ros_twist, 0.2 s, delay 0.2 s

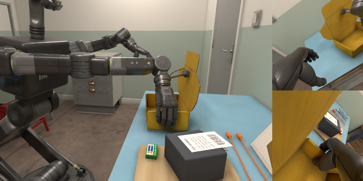R 697 -53 34, 1 0 -100, 44 -90 0, 7, tips 17 36 124, 21 59 125, 4 57 124, -13 54 122, -28 56 109. L 485 292 170, 16 -13 -98, -98 -11 -14, 69, tips 15 -5 125, 21 -89 126, 4 -89 125, -13 -90 121, -27 -90 109. Base. Camera 797 -708 356, -32 90 -29, 94 34 0

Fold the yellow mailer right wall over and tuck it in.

right_twist: {linear: {x: 0.000, y: 0.000, z: 0.000}, angular: {x: 0.00, y: 0.00, z: 0.00}}
right_gripper: {position: 0.024}
right_thumb: {thumb_x: -0.006, thumb_y: -0.041, thumb_z: 0.000}
right_index: {index_x: 0.000, index_y: 0.045, index_z: 0.000}
right_middle: {middle_x: 0.000, middle_y: 0.042, middle_z: 0.005}
right_ring: {ring_x: 0.000, ring_y: 0.062, ring_z: 0.000}
right_little: {little_x: 0.000, little_y: 0.054, little_z: 0.000}
left_twist: {linear: {x: -0.001, y: 0.002, z: 0.000}, angular: {x: 0.00, y: 0.00, z: 0.00}}
left_gripper: {position: 0.070}
left_thumb: {thumb_x: 0.000, thumb_y: 0.000, thumb_z: 0.000}
left_index: {index_x: 0.000, index_y: 0.000, index_z: 0.000}
left_middle: {middle_x: 0.000, middle_y: 0.000, middle_z: 0.000}
left_ring: {ring_x: 0.000, ring_y: 0.000, ring_z: 0.000}
left_little: {little_x: 0.000, little_y: 0.000, little_z: 0.000}
cmd_vel: {linear: {x: 0.000, y: 0.000}, angular: {z: 0.00}}
